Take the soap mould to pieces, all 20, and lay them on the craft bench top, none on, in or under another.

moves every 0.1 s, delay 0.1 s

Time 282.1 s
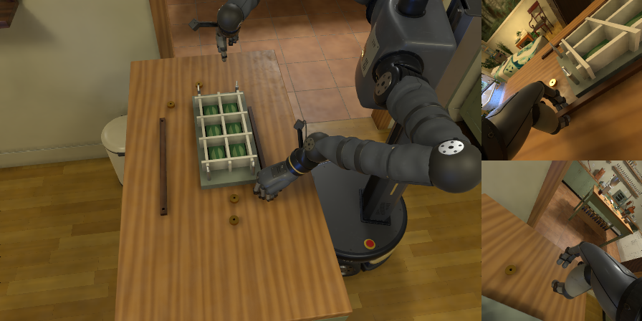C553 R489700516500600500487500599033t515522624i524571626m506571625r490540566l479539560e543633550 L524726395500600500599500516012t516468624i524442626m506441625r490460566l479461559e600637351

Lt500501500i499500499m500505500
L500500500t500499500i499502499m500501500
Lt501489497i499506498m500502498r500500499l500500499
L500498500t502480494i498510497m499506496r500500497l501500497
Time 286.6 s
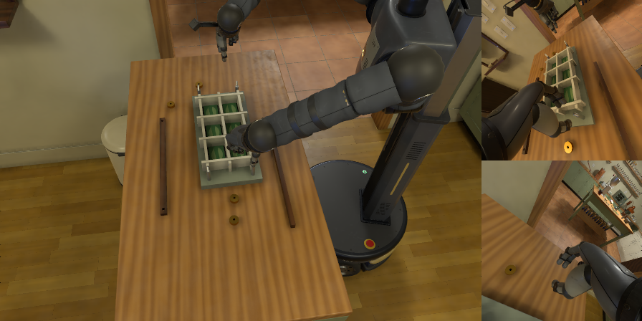C553 R489700516500600500487500599033t515522624i524571626m506571625r490540566l479539560e543633550 L509703409501600500544499410033t515477624i523429625m506430625r490460565l478460559e575608376

L491510509501514501500
hold
hold
hold
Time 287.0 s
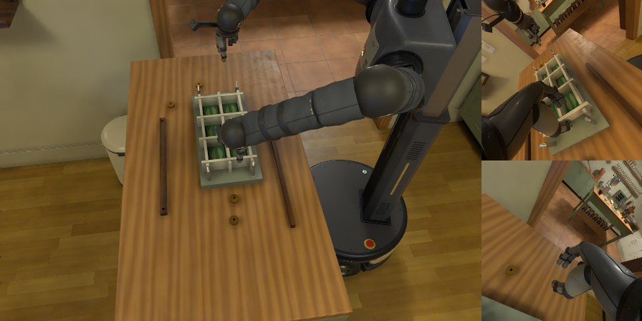C553 R489700516500600500487500599033t515522624i524571626m506571625r490540566l479539560e543632550 L502707416500600500514500401033t515477624i523429625m506430625r490460566l479461560e565615375

L499512500t500495500i500503500m500504500
L497522501499500500500i500504500m500505500
L498520500t500495500m500505500
L500512500t500495500i500504500m500505500
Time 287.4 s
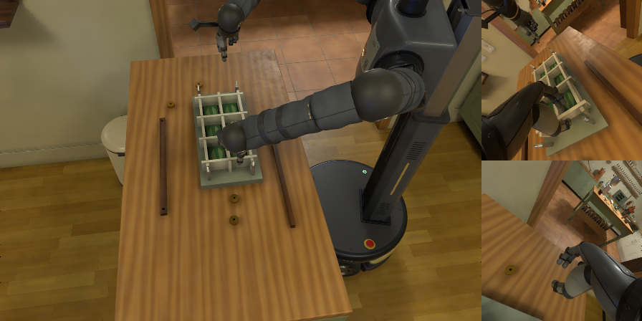C553 R489700516500600500487500599033t515522624i524571626m506571625r490540566l479539560e543633550 L502712416500600500514500401027t515474625i523431625m506433625r490460566l479461560e563617375

L501505500t500496500i500504500m500505500
L501501500t500496500i500504500m500505500
Lt500495500i500504500m500505500
Li500504500m500505500
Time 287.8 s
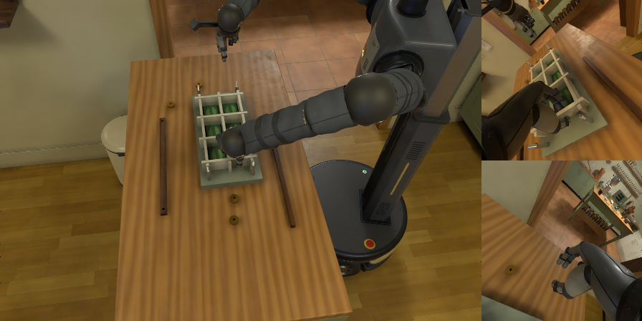C553 R489700516500600500487500599033t515522624i524571626m506571625r490540566l479539560e543632550 L502715416500600500514500401016t515469625i523436625m506439625r490460566l479461560e561619375

Lt500495500i500504500m500505500
Lt500495500i500504500m500505500
Lt500495500i500504500m500500499
L500499500t500500499i500505500m500500499
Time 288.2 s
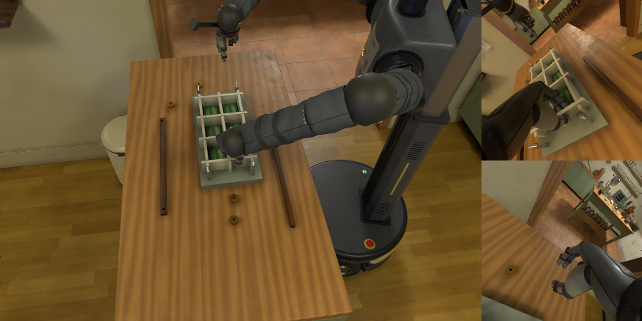C553 R489700516500600500487500599033t515522624i524571626m506571625r490540566l479539560e543632550 L502715416500600500514500401007t515464625i523441625m506443626r490460566l479461560e561619374

L500498500i500505500
L501497500t500493498i500501499m500504499
L502496500t501483495i499504497m500508497r500500498l500500498
L501494500t502476491i498508496m499511495r500500497
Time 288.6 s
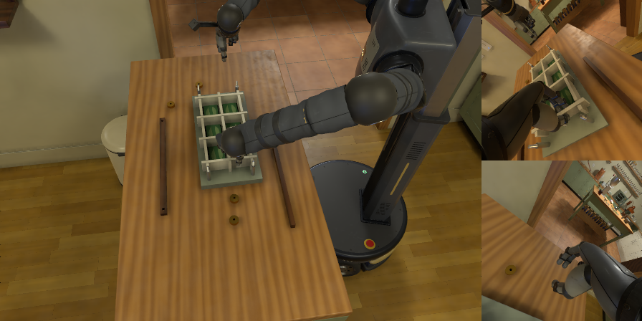C553 R489700516500600500487500599033t515522624i524571626m506571625r490540566l479539560e543632550 L502714416500600500515500401006t515464624i524444626m506443625r490460566l479461560e562618375

L501493501t503476491i498511496m499512494l501500497
L501492501r500500497
L500491501t503478491r500500497l501499497
L500489500r500500497
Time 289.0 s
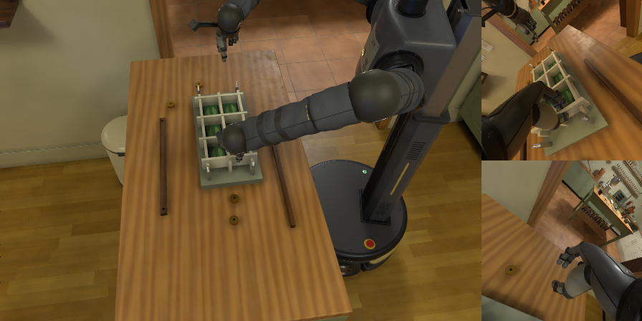C553 R489700516500600500487500599033t515522624i524571626m506571625r490540566l479539560e543632550 L502711416500600500515500401002t515461624i524443625m506443626r490460563l479461557e563617375

L500488500r500500497l500500498
L500492500r500500497l500500498
L500497500
hold
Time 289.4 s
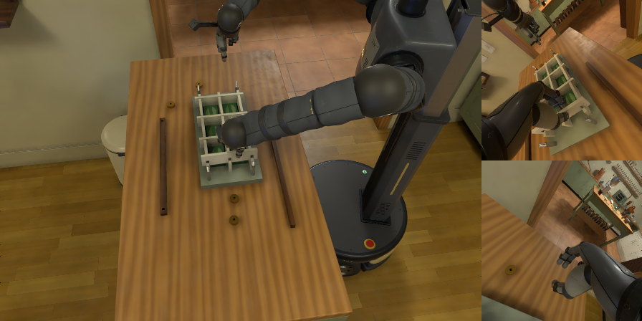C553 R489700516500600500487500599033t515522624i524571626m506571625r490540566l479539560e543632550 L502707416500600500514500401002t515461624i524443625m506443626r490460559l479461554e564615375

Lr500499498l500499498
hold
hold
L500494501r499499499l500499499
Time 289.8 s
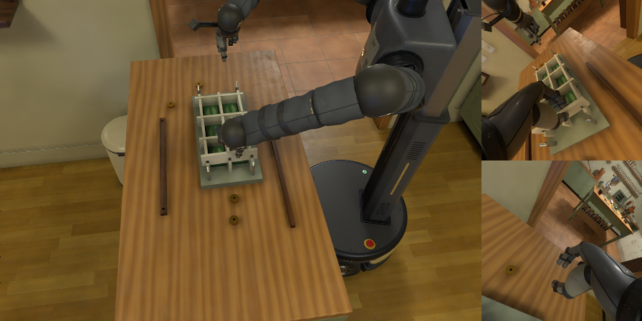C553 R489700516500600500487500599033t515522624i524571626m506571625r490540566l479539560e543632550 L502707416500600500514500401002t515461624i524443625m506443626r491459557l479460552e564615376

L500487501
L500482501e508497498
L500480499m499513493r500498499e510500494
L499479489
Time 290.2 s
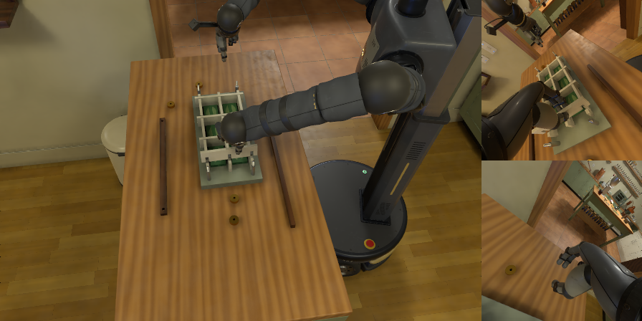C553 R489700516500600500487500599033t515522624i524571626m506571625r490540566l479539560e543633550 L502702417500600500514500401002t515461624i524443625m506443626r490458556l478459551e566613375

L499480477
L500488463
L500499451
L499508448
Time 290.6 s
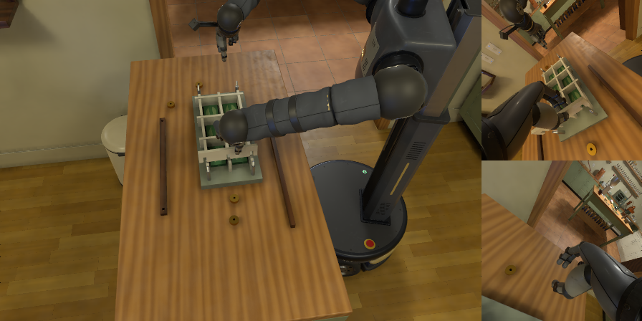C553 R489700516500600500487500599033t515522624i524571626m506571625r490540566l479539560e543633550 L501695407500600500515500401002t515461624i524443625m506444625r490457556l478459551e572614372

L497513449500501500500
L497517450
L497519451
L498522452
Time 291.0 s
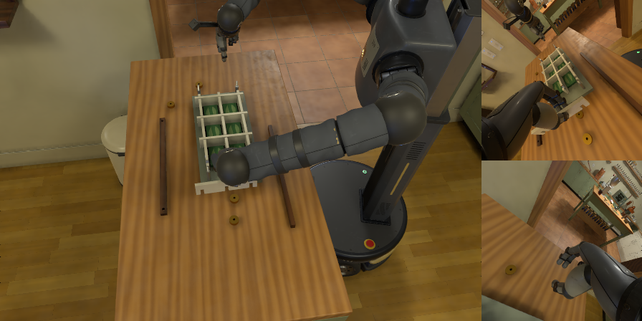C553 R489700516500600500487500599033t515522624i524571626m506571625r490540566l479539560e543633550 L500700384499600501514501401002t515461624i524443625m506444625r490457556l478459551e572622365

L499525454
L499524462i497512495
L498520473
L499511486
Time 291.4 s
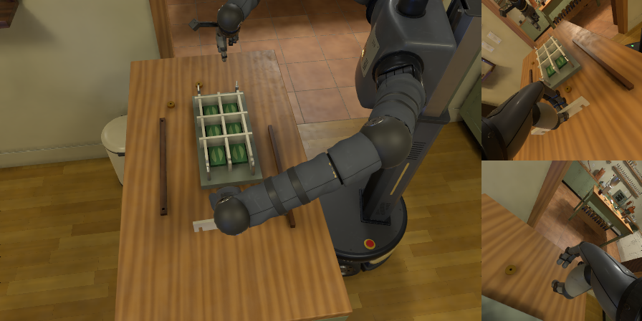C553 R489700516500600500487500599033t515522624i524571626m506571625r490540566l479539560e543633550 L500710364500600500514500401002t515461624i524443625m506444625r490457556l478459551e568634361

hold
hold
L500499501
L500501500
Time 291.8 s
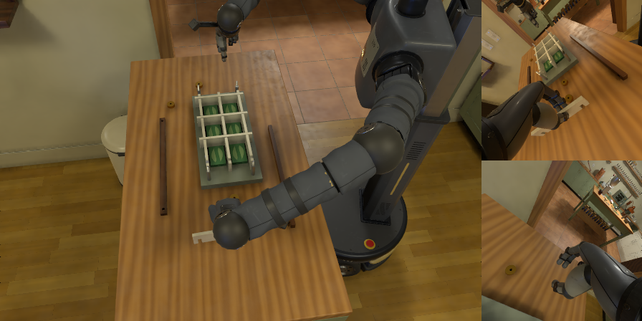C553 R489700516500600500487500599033t515522624i524571626m506571625r490540566l479539560e543633550 L500713360500600500514500401002t515461624i523443625m505444625r490457556l478459551e567636361

L499509500
L500517500
L500517499
L499512499
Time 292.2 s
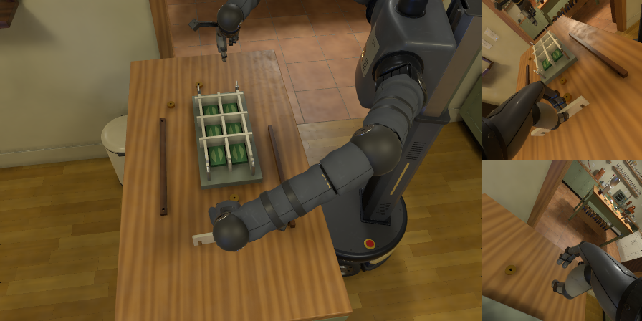C553 R489700516500600500487500599033t515522624i524571626m506571625r490540566l479539560e543633550 L500717360500600500514500401002t515461624i523443625m505444625r490457556l478459551e566638361

L500506499
hold
hold
hold
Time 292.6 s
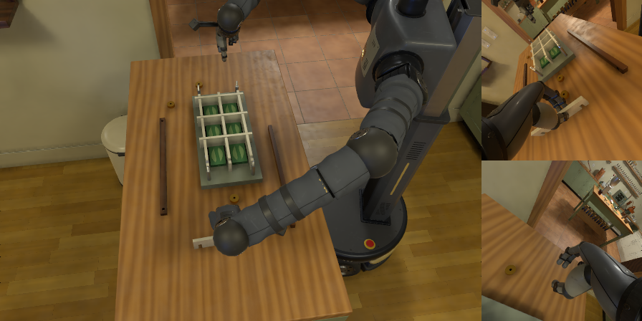C553 R489700516500600500487500599033t515522624i524571626m506571625r490540566l479539560e543633550 L499720360500600500514500401002t515461624i523443625m505444625r490457556l478459551e565640361

Lt501488496i499507498m500507497
Lt500499500i500501500m500501500
L500499499t500501500i500499500m500499500
L500497499t500502500i500497500m500497500
L501490500t500503499i500496499m500496499
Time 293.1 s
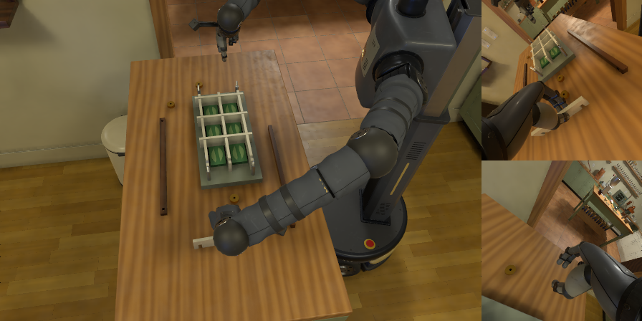C553 R489700516500600500487500599033t515522624i524571626m506571625r490540566l479539560e543633550 L499720360500600500514500401005t515463625i523442626m506443626r490457556l478459551e565640361

L501483503t500508500i500493500m500493500r500501502l500501501
L501481513t500513500i500488500m500488500r500502504l500501503
L500482526i501491500r500503505l500502506
L501484539r500501506l501501505
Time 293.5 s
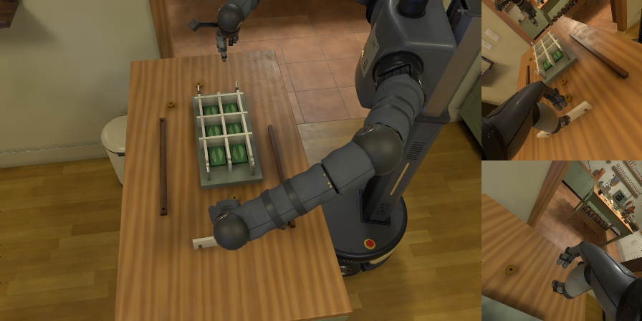C553 R489700516500600500487500599033t515522624i524571626m506571625r490540566l479539560e543633550 L500714362500600500514500401021t515471625i523434625m506435625r490458557l478459552e567636361

L501486547m501498500
L501489549r500500503l501500502
L500491548r500500502l500500502
L500493547r500500502
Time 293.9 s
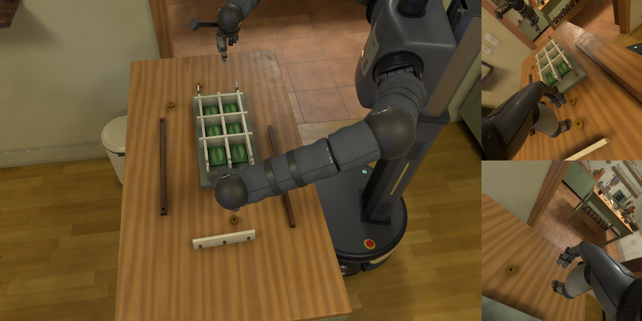C553 R489700516500600500487500599033t515522624i524571626m506571625r490540566l479539560e543633550 L500708381500600499514499401033t515477625i524429625m506429625r490459563l479461557e570627364

L499496547r500500502l500500502
L499498547
L500499548
L499497549
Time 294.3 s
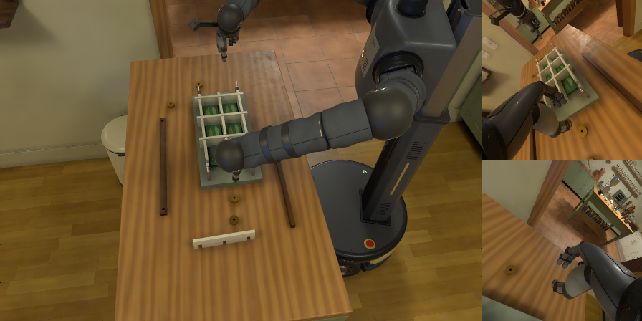C553 R489700516500600500487500599033t515522624i524571626m506571625r490540566l479539560e543633550 L499706402500600499514499401033t515477625i524429625m507429625r490459566l479461559e567620369

L498496549
L499498549e487493515
L501501549e487499512
L500505541501499500500e486505507
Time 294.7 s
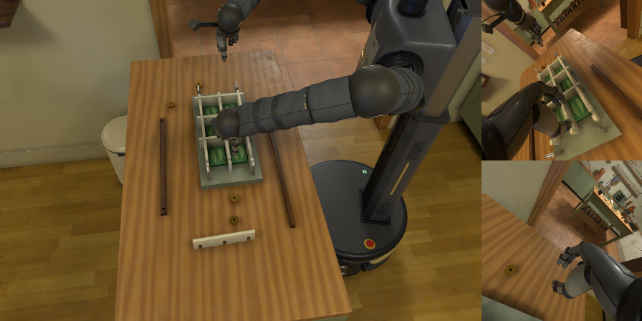C553 R489700516500600500487500599033t515522624i524571626m506571625r490540566l479539560e543632550 L499705424500600499514499401033t515477625i524429625m507429625r490459566l479461560e561616377

L498506529e487507505
L498504515
hold
hold
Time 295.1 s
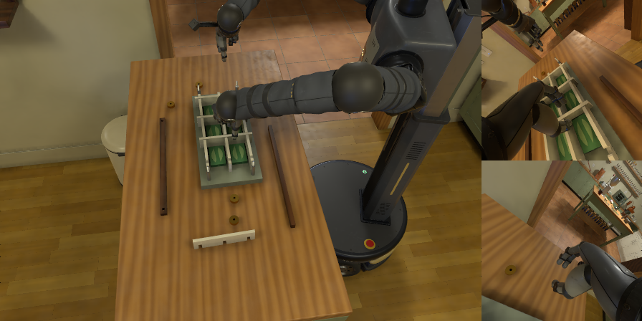C553 R489700516500600500487500599033t515522624i524571626m506571625r490540566l479539560e543633550 L498707438500600500514500401033t515477625i524429625m507429625r490459566l479461560e556617380

hold
hold
L501510501t500495500i500503500m500504500
L502520502t500494500i500504500m500505500
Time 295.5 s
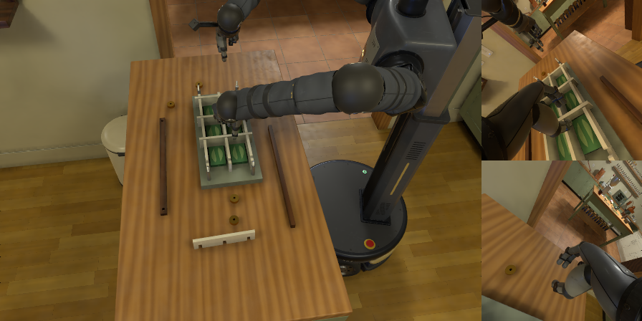C553 R489700516500600500487500599033t515522624i524571626m506571625r490540566l479539560e543633550 L498707438500600500515500401033t515477625i524429625m507429625r490459566l479461560e556617380

L501519501m500505500
L500511501t500495500i500504500m500505500
L500504500t500495500i500504500m500505500
L500501500i500504500m500505500
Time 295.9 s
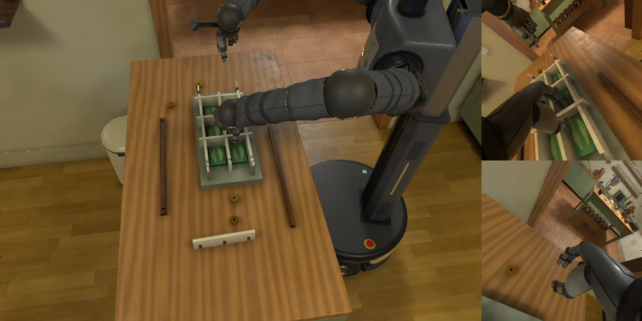C553 R489700516500600500487500599033t515522624i524571626m506571625r490540566l479539560e543633550 L499715438500600500515500401022t515471625i524434625m507435625r490459566l479461560e553620380

L500500500t500495500i500504500m500505500
Lt500495500i500504500m500505500
Lt500495500i500504500m500505500
Lt500495500i500504500m500505500
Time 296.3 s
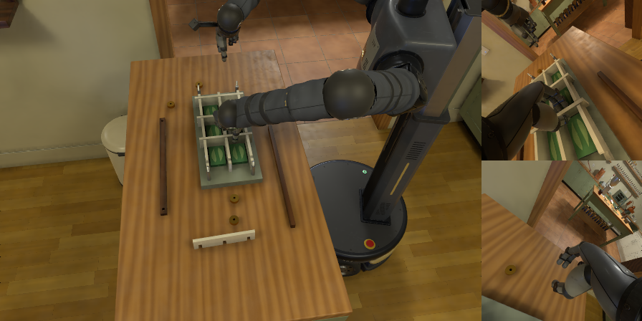C553 R489700516500600500487500599033t515522624i524571626m506571625r490540566l479539560e543633550 L499715438500600500515500401010t515465625i524439625m507441625r490459566l479461560e553621380

Lt500500499i500504501m500501500
L501499500t500500499i500504500
L501498500i500506500
L501496500t500497499i500503499m500502499
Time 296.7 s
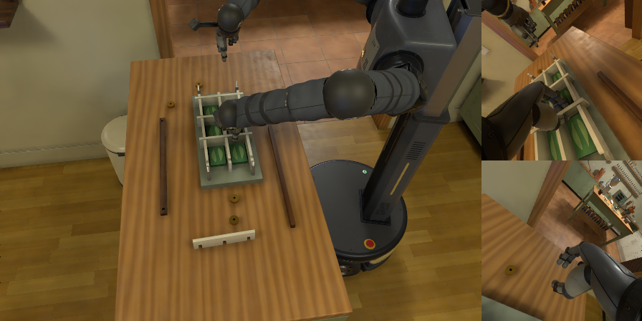C553 R489700516500600500487500599033t515522624i524571626m506571625r490540566l479539560e543633550 L499715438500600500514500401006t515464625i524443626m507443626r490459566l479461560e553621380

L501495500t501488497i499505498m499506498r500500499l500500499
L501494500t502480493i497509496m499510496r500500497l501500497
L501492500t503476490i497511495m499511494
L501491500r500500497l501500497
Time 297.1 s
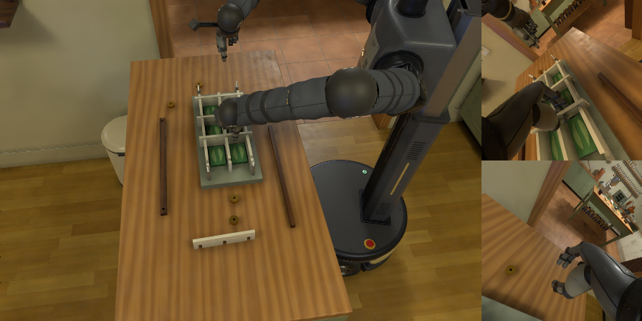C553 R489700516500600500487500599033t515522624i524571626m506571625r490540566l479539560e543633550 L499713438500600500515500401003t515463624i524445626m506444626r490459565l479461559e554620380

L501490500t503478491i498512495m499511494r500500497l500500498
L501489500l500500498
L501490500r500500497l500500498
L500494500
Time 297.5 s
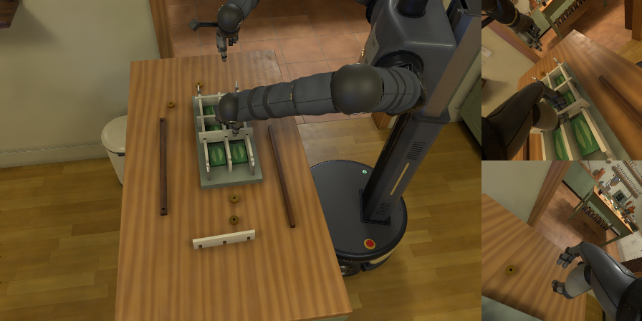C553 R489700516500600500487500599033t515522624i524571626m506571625r490540566l479539560e543633550 L499708438500600500514500401002t515462624i524445625m506444625r490460561l479461555e556617380

L500498500r500499497l500499498
hold
hold
R501494493 L500493500r499499498l500499498e503501496
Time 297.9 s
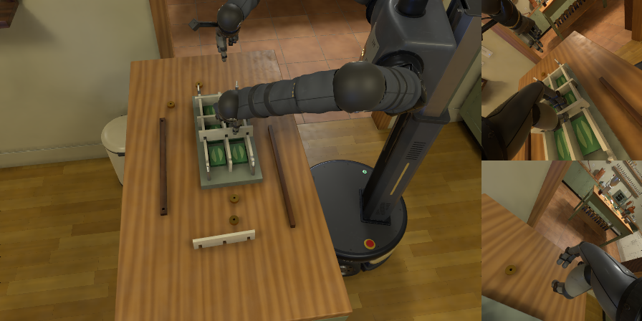C553 R489700516500600500487500599033t515522624i524571626m506571625r490540566l479539560e543633550 L499707438500600500515500401002t515462624i525445625m506444625r490459558l479460553e557617380

R502490486 L500486500e506501493
R502491484 L500482499e507497496
R501496487 L501480497500499500500e510494498
R501500488e497507492 L505480487500494500500
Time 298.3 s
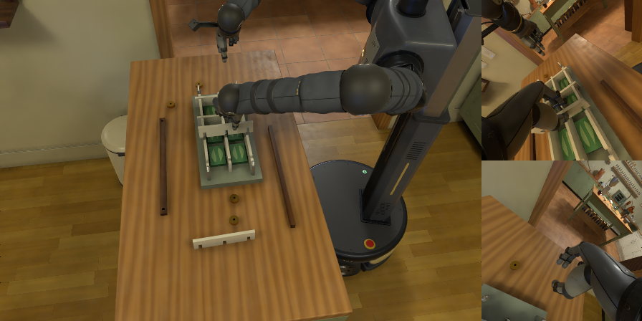C553 R490697511500600500487500599033t515522624i524571626m506571625r490540566l479539560e543632546 L499702438500600500515500401002t515462624i525445625m506444625r490458556l478459551e559616378

R502502487e495512493 L511482475499487500500
R503501484e494514493 L519489461499481500500
R504500483e495514493 L524496452500478500500
R503502484e495515492 L523501450501476500500
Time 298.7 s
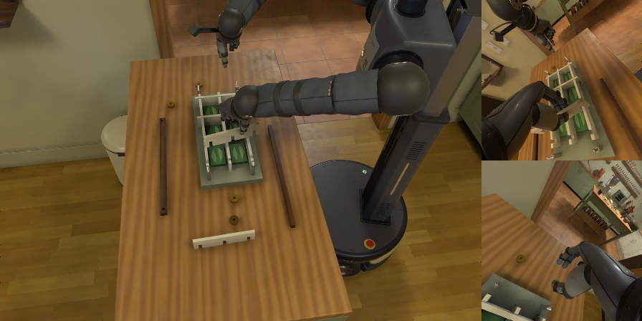C553 R490697504500600500487500599033t515522624i524571626m506571625r490540566l479539560e541636543 L505695424500600500537500407002t515462624i525445625m506444625r490458556l478459551e573612373

R502504484e496514490 L521504451500476500500
R501505486e497510488 L521505451499476499500
R501504487 L521506450499476499500
R502504486500499500500 L522509450499476500500
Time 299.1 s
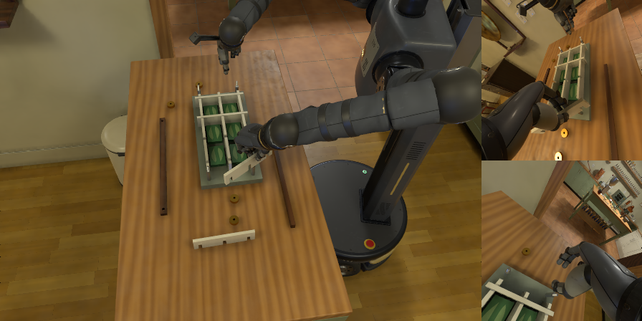C553 R491699498500600500487500599033t515522624i524571626m506571625r490540566l479539560e540642538 L515697402500600501568501427002t515462624i525445625m506444625r490458556l478459551e594610368

R502505484 L522512449499475500500
R501506484e499510487 L521514449499475499500
R501506485e498515489 L520513450498476499500
R501507486 L519512450498476499500
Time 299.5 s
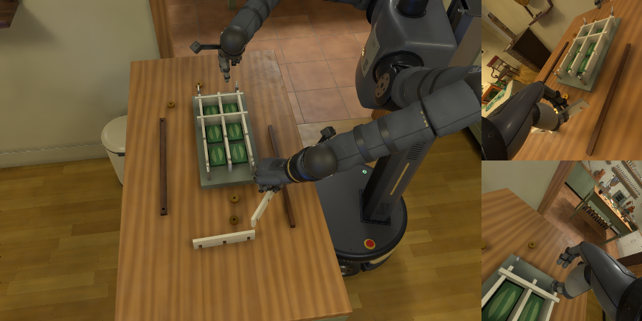C553 R492701491500600500486500599033t515522624i524571626m506571625r490540566l479539560e539645532 L525702380500600501590501457002t515462624i525445625m506444625r490458556l478459551e608608368

R502507486 L519511449499475499500
R502507487 L520513449499475500500
R501507487 L520515452499476500500
R500508490 L518516460499480499500
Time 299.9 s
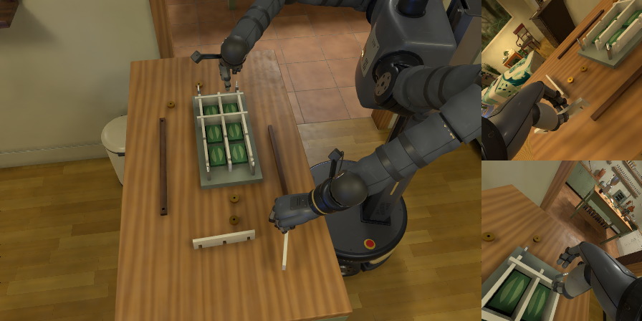C553 R493704484500600500486500599033t515522624i524571626m506571625r490540566l479539560e539649526 L533708358499600501600501493002t515462624i525445625m506445625r490458556l478459551e614608369

R500508494 L514515470499484499500
R500505497 L508509484499491500500
L503503495499497500500
hold
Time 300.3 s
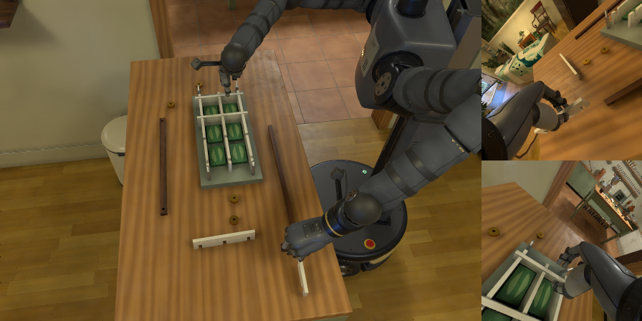C553 R492707482500600500486500599033t515522624i524571626m506571625r490540566l479539560e540651523 L538713347500600501599500513002t515462624i525445625m506445625r490458556l478459551e615609368

R500500501 L500499501
hold
hold
R500511501t500504501i500496500m500495500 L500509501
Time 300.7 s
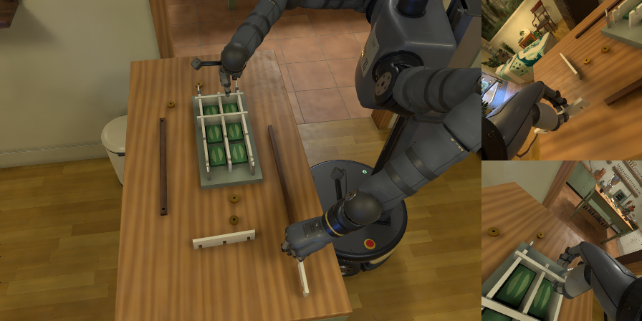C553 R492707482500600500486500599033t515522624i524571626m506571625r490540566l479539560e540651523 L538713347500600500599500513002t515462624i525445625m506445625r490458556l478459551e615609368

R499522501e498517502 L500517502
R499520500t500504500e498519502 L499516502
R500512500t500506498i500496499m500497499r500500499l500500499e499511502 L500511501
R500505501t500501500i500499500m500500499r499500500l500500499e500505502 L501505500499500500500
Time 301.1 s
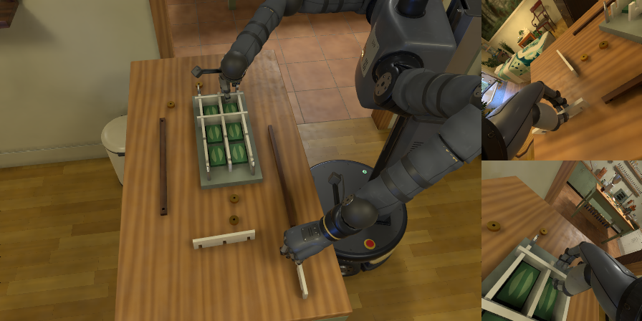C553 R492714482500600500486500599025t515527625i524567626m506566625r490540566l479539560e539656523 L538719348500600500599500513002t515462624i525445625m506445625r490458556l478459551e614612365

Rm500501500l501500500 L501501500
Rr500500501l500500501
hold
hold
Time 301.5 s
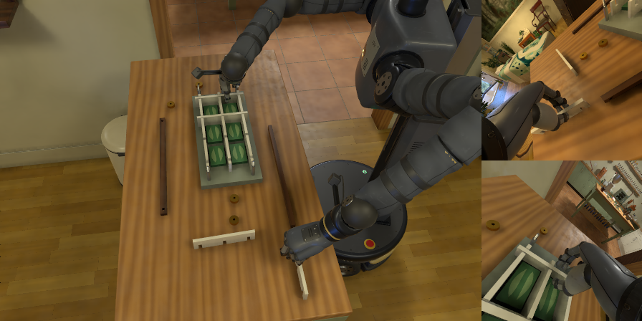C553 R492715482500600500486500599024t515527625i524566626m506567625r490540566l479539560e539658523 L538720348500600499599500513002t515462624i525445625m506445625r490458556l478459551e613613364

hold
hold
R500499499 Lt504478491i496513495r500499500l500499500
hold
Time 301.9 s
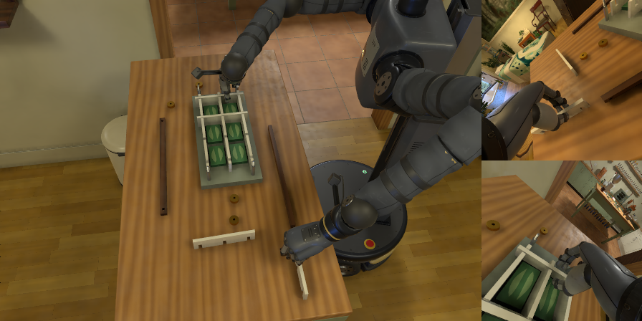C553 R492715482500600500486500599024t515527625i524566626m506567625r490540566l478539560e539658523 L538720348500600499599500513002t515462624i525445625m506445625r490458556l478459551e613613364

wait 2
Rt500507500i500494500m500495500 Lt502488497i499506498m500506498
L501500500t501500500i501500500m500501500
Rt500506500i500494500m500495500 L501498500t500501500i500498500m500498500
Rt500506500i500494500m500495500 L500497500t500502500i500497500m500497500
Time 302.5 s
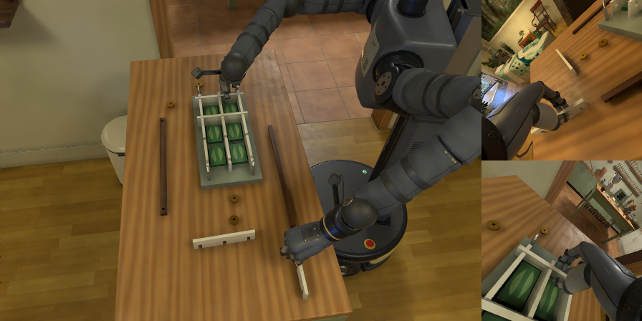C553 R492715482500600500486500599016t515532625i524562626m506563625r490540566l478539560e539657523 L538720348500600499599500513004t515464625i524445626m506445625r490457556l478458551e613613365

Rt500505500i500494500m500495500 L500492500t500503500i499496500m500496500
Rt500506500i500494500m500495500 L500487500t500507500i500492500m500492500r500501502l500501501
Rt500501499i500498499m500495500 L500485501t500507500i500492500m500492500r500500504l501502504
Rm500495500 L500486500r500501503l500501503
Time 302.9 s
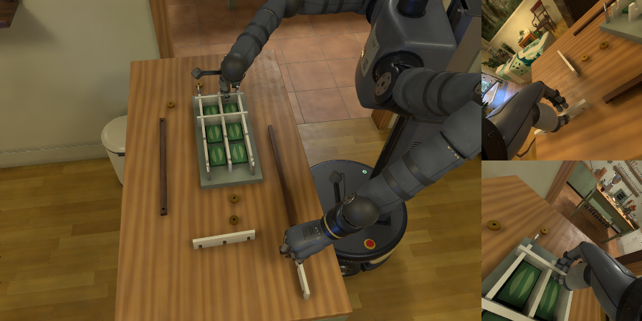C553 R492715482500600500486500599006t515536625i524556626m506557625r490540566l478539560e539657523 L538717348500600499599500513013t515468625i523440626m506440625r490458557l478458551e614611366

Rt500509497i499495498m500498498r500500499l500500499 L499489499r500502506l501502505
Rt501519495i498491498m499496497r500500497l500500498 L499492499l500500503
R500499500t502527490i497488496m499492495l501500497 L500495500r500501505l500500503
R501498500t503526490i497486495m499490495r500500497 Lr500500502l500500502
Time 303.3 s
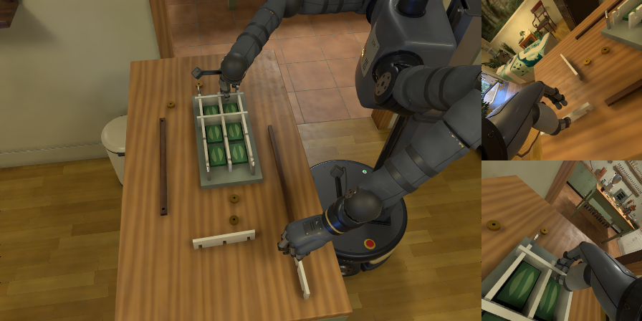C553 R492715482500600500486500599004t515537625i524555626m506556625r490540565l478539559e539657523 L538712347500600499599500513024t515472625i523434626m506434625r490460563l478460557e615608369

R501497500r500500497l501501497 Lr500500502
R502495500r500500497
R502493500r500500497l501500498 Ll501500501
R502493499r500500497l500500498
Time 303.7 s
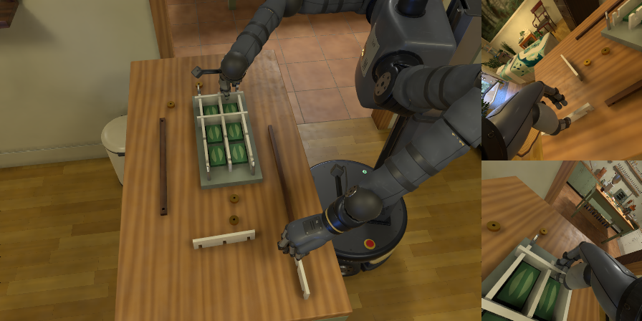C553 R492713482500600500486500599002t516538625i525555626m506556625r490540561l479540555e539657523 L538711348500600499599500513024t515473625i523434626m506434625r490460566l478460559e615607370

R501492499 Ll501501501
R501491500i495486494r500501497l500500498
R501490500
R501490500l500501498
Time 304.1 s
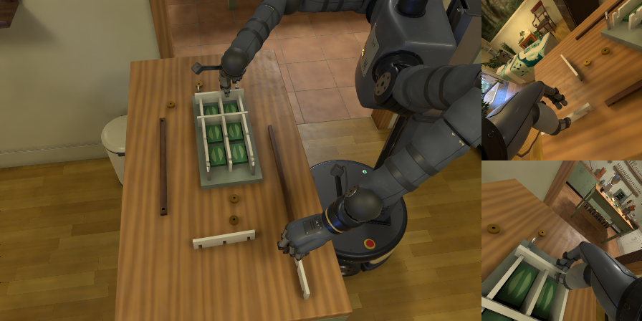C553 R493710482500600500486500599002t516538625i525555626m506556625r490540558l479540553e539655523 L538711348500600499599500513024t515473625i523434626m506434625r490460566l479461560e615607370

R501493500
Rr499501499
hold
R500500501
